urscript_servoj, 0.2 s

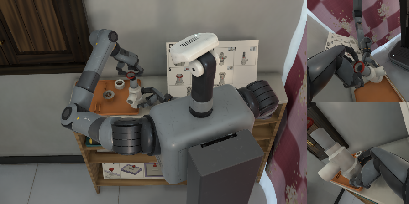R joints 22 31 -55 80 -105 -8 -137, 547 72 61, 19 93 -30, 98 -19 1, 51, tips 18 12 124, 27 80 125, 6 79 125, -14 42 57. L joints 51 41 -31 93 97 -95 -58, 554 94 231, 0 0 -100, 35 94 0, 19, tips 17 -22 107, 26 -71 109, 6 -44 65, -13 -41 58. Torso joints 736. Base. Camera -551 308 1325, 63 -18 -75, -33 -94 -6
servoj([0.3807, 0.5488, -0.9556, 1.3969, -1.8298, -0.1333, -2.3868]) # right
rq_move(120) # right
set_thumb([0.018, 0.012, 0.124]) # right
set_index([0.027, 0.080, 0.125]) # right
set_middle([0.006, 0.079, 0.125]) # right
set_ring([-0.014, 0.042, 0.057]) # right
servoj([0.8944, 0.7108, -0.5432, 1.6237, 1.6941, -1.6630, -1.0057]) # left
rq_move(205) # left
set_thumb([0.017, -0.022, 0.107]) # left
set_index([0.026, -0.071, 0.109]) # left
set_middle([0.006, -0.044, 0.065]) # left
set_ring([-0.013, -0.041, 0.058]) # left
set_torso([0.736])
set_base([0.000, 0.000, 0.0000])

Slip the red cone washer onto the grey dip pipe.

servoj([0.3811, 0.5473, -0.9560, 1.3950, -1.8303, -0.1340, -2.3875]) # right
rq_move(160) # right
set_thumb([0.022, 0.050, 0.114]) # right
set_index([0.027, 0.061, 0.122]) # right
set_middle([0.005, 0.061, 0.121]) # right
set_ring([-0.013, 0.042, 0.057]) # right
servoj([0.8759, 0.6998, -0.5627, 1.6311, 1.6801, -1.6301, -1.0085]) # left
rq_move(244) # left
set_thumb([0.017, -0.026, 0.106]) # left
set_index([0.026, -0.067, 0.108]) # left
set_ring([-0.013, -0.041, 0.059]) # left
set_base([0.000, 0.000, -0.0002])
